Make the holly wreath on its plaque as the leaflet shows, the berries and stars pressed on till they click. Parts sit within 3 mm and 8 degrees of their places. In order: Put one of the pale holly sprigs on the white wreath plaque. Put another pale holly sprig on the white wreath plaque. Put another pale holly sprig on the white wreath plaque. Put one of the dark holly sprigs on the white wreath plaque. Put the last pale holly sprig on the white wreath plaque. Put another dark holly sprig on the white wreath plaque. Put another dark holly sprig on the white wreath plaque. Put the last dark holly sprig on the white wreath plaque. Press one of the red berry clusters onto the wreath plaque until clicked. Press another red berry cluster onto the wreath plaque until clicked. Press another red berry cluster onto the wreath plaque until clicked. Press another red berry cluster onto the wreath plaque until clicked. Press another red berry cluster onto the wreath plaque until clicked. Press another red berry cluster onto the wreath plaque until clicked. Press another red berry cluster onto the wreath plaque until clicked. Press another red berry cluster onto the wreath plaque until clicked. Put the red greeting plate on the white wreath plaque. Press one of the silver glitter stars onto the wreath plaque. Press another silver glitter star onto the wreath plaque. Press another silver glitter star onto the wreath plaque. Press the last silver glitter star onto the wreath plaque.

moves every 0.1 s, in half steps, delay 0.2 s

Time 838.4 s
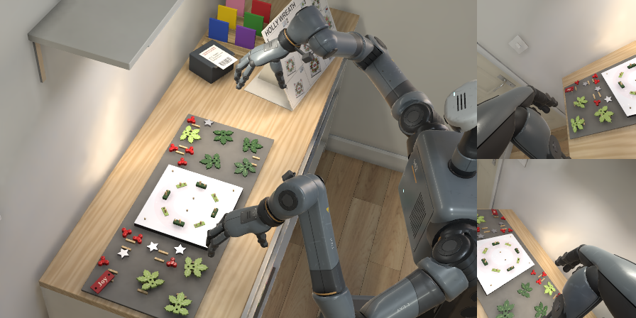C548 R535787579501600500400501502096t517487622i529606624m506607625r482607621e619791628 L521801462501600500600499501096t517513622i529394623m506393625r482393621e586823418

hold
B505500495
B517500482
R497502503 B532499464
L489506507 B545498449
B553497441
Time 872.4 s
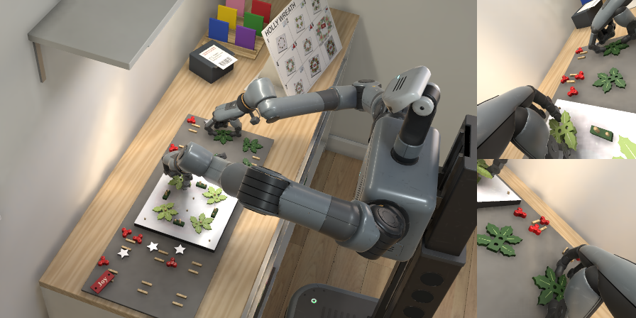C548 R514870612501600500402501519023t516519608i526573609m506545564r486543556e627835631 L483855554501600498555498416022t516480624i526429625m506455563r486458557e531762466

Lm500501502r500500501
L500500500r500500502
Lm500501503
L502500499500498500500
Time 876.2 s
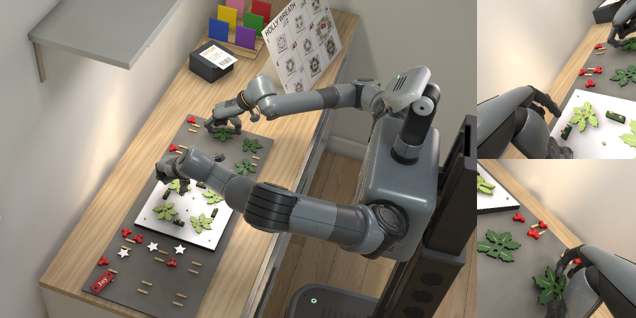C548 R512864609501600500402501521023t517519608i526572609m506545564r486543556e623834631 L478844535500600500569500427032t517487623i527420625m506456575r487460567e535758446

R445472400500514500500 L469504383499476498500e528522418
R441484398500516500500 L472504384497476499500e532526421
R438492397500516500500 L474504383497478499500e536520430
R440496396501516502500 L476502387500478500500
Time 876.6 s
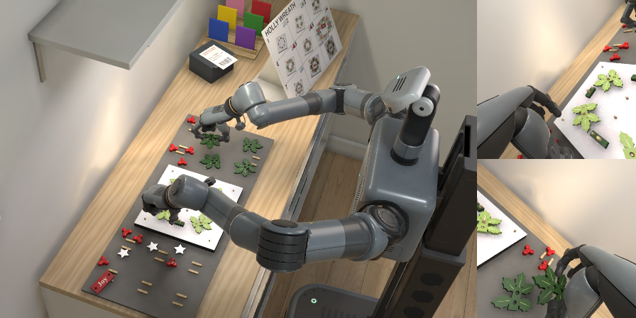C548 R500857589501600500405501531023t517519608i526572609m506545564r486543556e602837624 L472845508501600499581499441033t517487623i527420625m506456575r487460567e542763427

R442498395501516502500 L478502399500478500500e535520446
R439500394500516500500 L480502416498482501500
R437500395500516500500 L483502439498488501500
R438500397501514502500 L491502469
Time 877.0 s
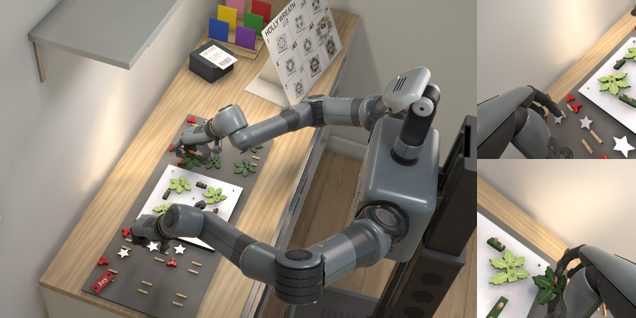C548 R487857566501600500409501542023t517519608i526572609m506545564r486543556e581837608 L467845486501600500589499454033t517487623i527420625m506456575r487460567e549767415

R443500406499514503500 L496500488
R456502426499512503500e452476432
R474506453500508500500
R488510481
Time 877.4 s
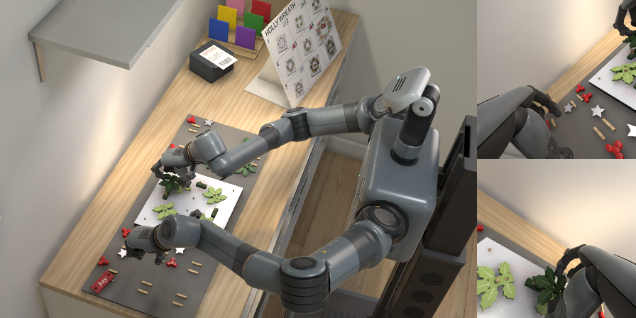C548 R474857546501600500414501552023t517519608i526572609m506545564r486543556e567832590 L465846481501600499590499456033t517487623i527420625m506456575r487460567e551768414

R496510497
R499508503
R501502502499500503500
hold
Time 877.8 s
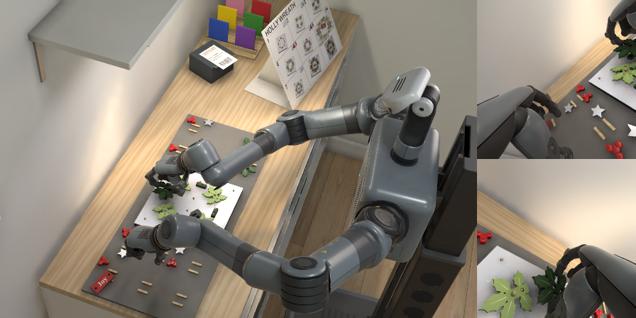C548 R473858543501600500415501553023t517519608i526572609m506545564r486543556e566831587 L465846481501600499590499456033t517487623i527420625m506456575r487460567e551768414

R500500500
hold
R501502502500498500500
R502504504
R502508504500498500500
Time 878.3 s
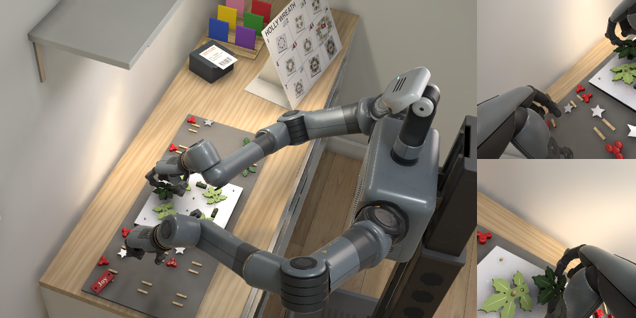C548 R473859544500600500415500553023t517519608i526572609m506545564r486543556e566832587 L465846481501600499590499456033t517487623i527420625m506456575r487460567e551768414

R501508502
R500506500
R500506500
R500508500
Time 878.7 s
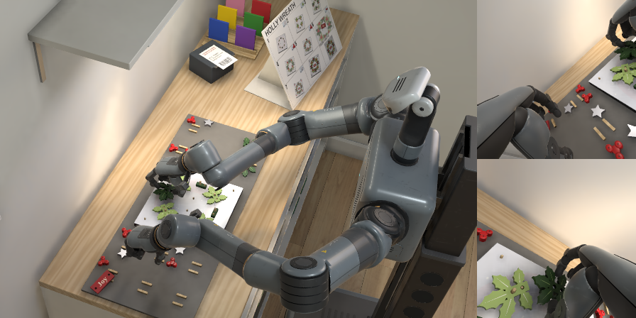C548 R473860544500600500414500552023t517519608i526572609m506545564r486543556e567833588 L465846482501600499590499456033t517487623i527420625m506456575r487460567e551768414

R501508502
R501508502
R500508500
R501510502
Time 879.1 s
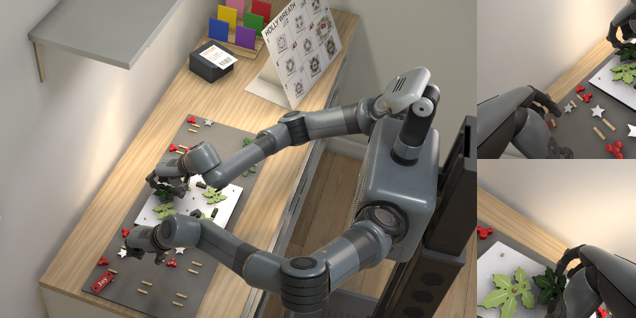C548 R473862544500600500414500552023t517519608i526572609m506545564r486543556e567833588 L465846481501600499590499456033t517487623i527420625m506456575r487460567e551768414

R501510502
hold
hold
R500502500t501505499i500495498
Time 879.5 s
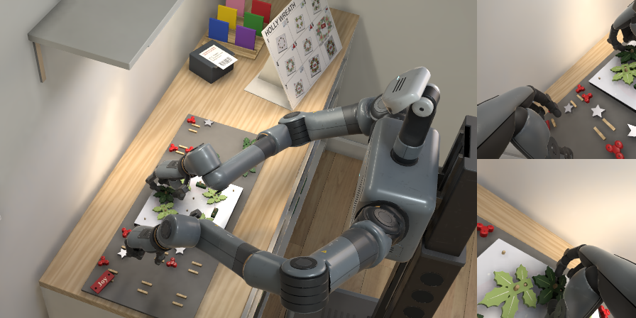C548 R473864544500600500414500552023t517519608i526572609m506545564r486543556e568834588 L465846481501600499590499456033t517487623i527420625m506456575r487460567e551768414

R500500500t500501500i500499500
R500492500t500499500i500501500
R504484503500494500500t500498500i500502500
R512476514500478500500t500497500i500503500
R523474528500458500500t500497500i500503500
R536482544499434498500t500497500i500504500
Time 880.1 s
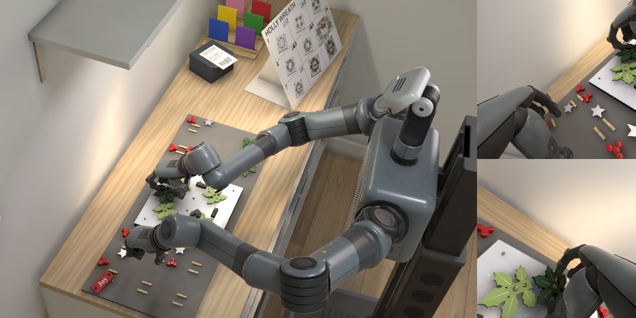C548 R473861544500600500412500548025t517518608i526574609m506545564r486543556e568834591 L465846481501600499590499456033t517487623i527420625m506456575r487460567e551768414

R547494557499414498500m500499505r500498504e565498606
R553500565500406500500i500502500m500498507r500499505
R555500568500404500500m500498508r500499505
R556500570499402498500m500500506r500499506
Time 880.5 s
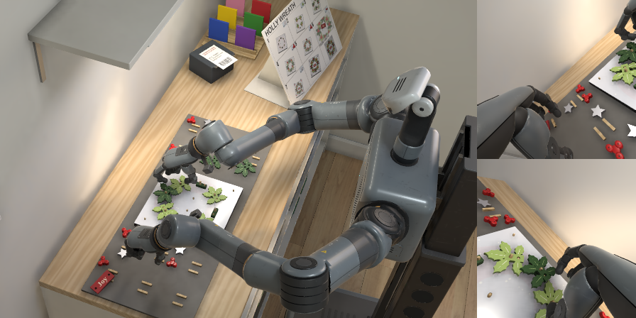C548 R483859554501600501400501497030t517514608i527578609m506544566r487542558e581834612 L465846482501600499590499456033t517487623i527420625m506456575r487460567e551767414

R556500570497402499500m500501504r500499505 L501500497
R552502568497402499500m500501503r500499504
R550504567499404498500
R543518559499410498500r500500501
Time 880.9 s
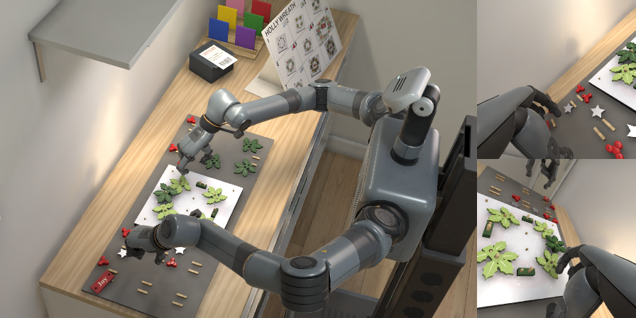C548 R497859569500600502427501431030t517514608i527578609m506543574r487540565e593827625 L465846481501600499590499456033t517487623i527420625m506456575r487460567e551768414

R537532546498420496500
R525532532498444496500
R516526519499470498500
R508516507499488498500
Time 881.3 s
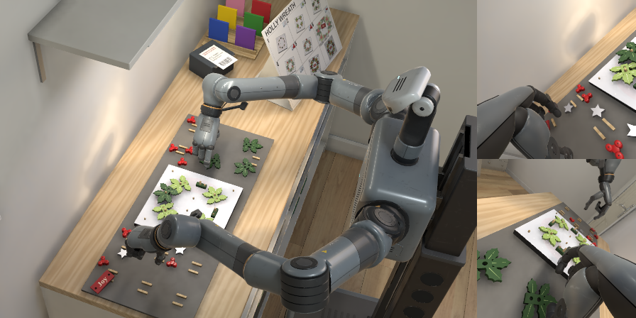C548 R507864582499600501481501402030t517514608i527578609m506544575r487540566e591825626 L465846481501600499590499456033t517487623i527420625m506456575r487460567e551767414

hold
hold
hold
R502484499
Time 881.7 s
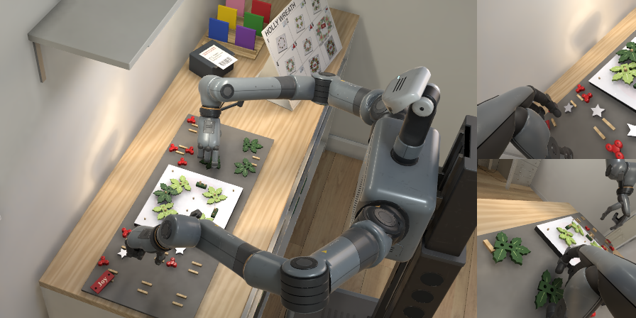C548 R509867583500600500490500400030t517514608i527578609m506544575r487540566e591825625 L465846481501600499590499456033t517487623i527420625m506456575r487460567e551767414

R502468499
R502452499
R501446497 L500500500
R501454497
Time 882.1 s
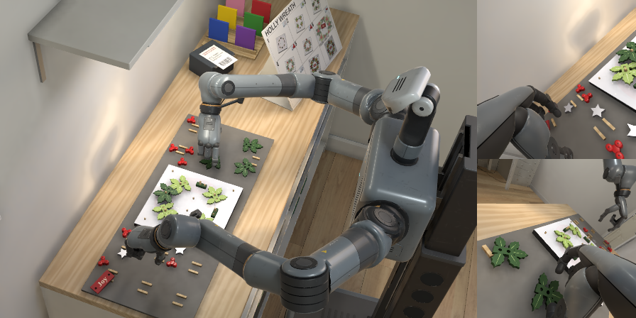C548 R509861583500600500490500401030t517514608i527578609m506544575r487540566e591823626 L465846481501600499590499456033t517487623i527420625m506456575r487460567e551767414

R501470497
R502486499
R502496499
hold
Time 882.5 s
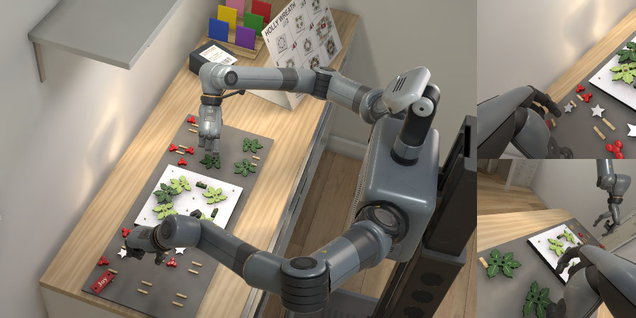C548 R509853583500600500490500401030t517514608i527578609m506544575r487540566e590821626 L465846481501600499590499456033t517487623i527420625m506456575r487460567e551768414

hold
R500500500
Rt500499503i500503505
Rt500492511i501511513
Rt500482514i502521514
Rt500476510i502522508
Ri501514502
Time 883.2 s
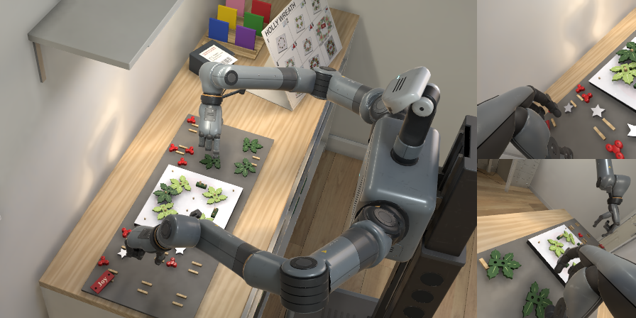C548 R509853583500600500490500401044t517507618i528590622m506544575r487540566e590821626 L465846481501600499590499456033t517487623i527420625m506456575r487460567e551768414

Ri500506500
Ri500502500
Rt500498500
Rt500498500
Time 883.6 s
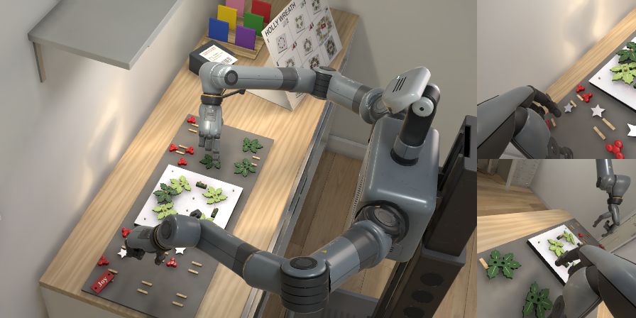C548 R509853583500600500490500401069t517489622i529605624m506544575r487540566e590821626 L465846481501600499590499456033t517487623i527420625m506456575r487460567e551768414

hold
hold
R496498497501506502500t500503501i499492502
R491498491501516502500t500508502i499487502
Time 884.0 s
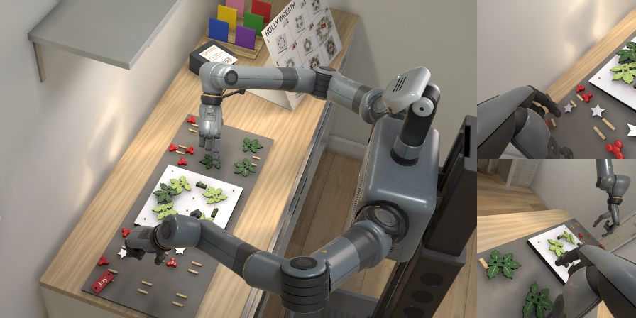C548 R509853583500600500490500401071t517487622i529605624m506544575r487540566e590821626 L465846481501600499590499456033t517487623i527420625m506456575r487460567e551768414

R480500479499540503500t500512502i498484501
R468502464500564504500t500511501i499489500
R461504455501578506500t500512500i499490500
R457502450502586508500t500510500i500496500
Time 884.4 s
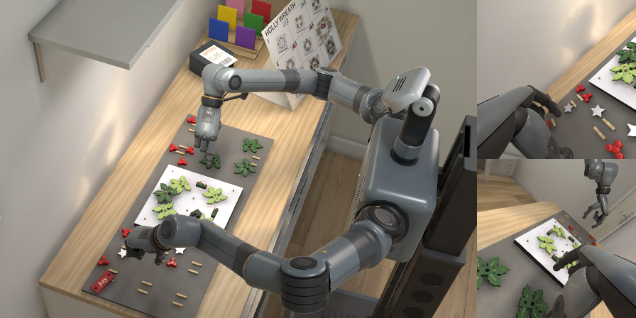C548 R504854578498600501462500408052t517498624i527589625m506544575r487540566e592822627 L465846481501600499590499456033t517487623i527420625m506456575r487460567e551768414

R456498444502588508500t500511500i500496500
R454496440504588507500t500504500i500497500 L500500500
R451496440505590509500t500503500i500497500e450532447
R451500440506590508500t500502500
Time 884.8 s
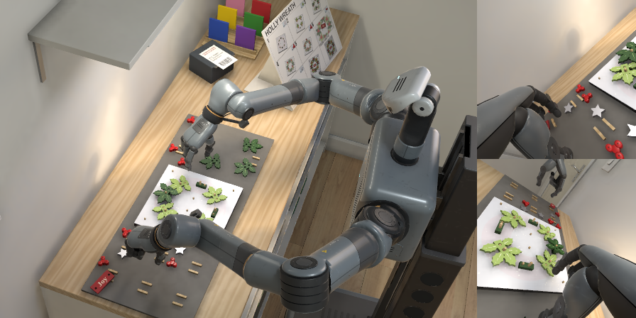C548 R493854566497600505414500449038t517509624i527583625m506544575r487540566e590826624 L465846481501600499590499456033t517487623i527420625m506456575r487460567e551767414

R453502439508590507500
R452500441509590504500t500498500
R451500444509590504500t500502500i500495500m500500499r500500499
R453502448508586503500t500500499i500499500m500501500r500500501
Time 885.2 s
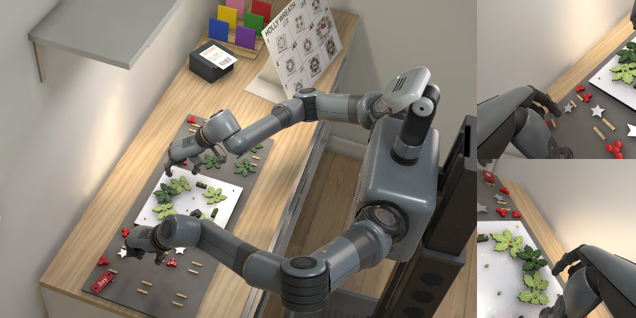C548 R481854554499599512401498514035t517511624i527582625m506544575r487540566e574830605 L465846481501600499590499456033t517487623i527420625m506456575r487460567e551767414

R464504456508570503500t500502500i500497500r500499500
R476506465507550501500i500502500m500500501r500500501e459464415
R489508483504528500500e476470458
R498510496501512502500e490484489
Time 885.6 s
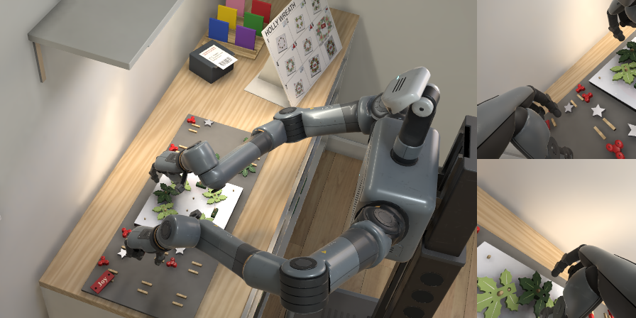C548 R472855545506599515421495561034t517511624i526579625m506544575r487540567e561825582 L465846481501600499590499456033t517487623i527420625m506456575r487460567e551767414

hold
R500502500500500500500
hold
hold
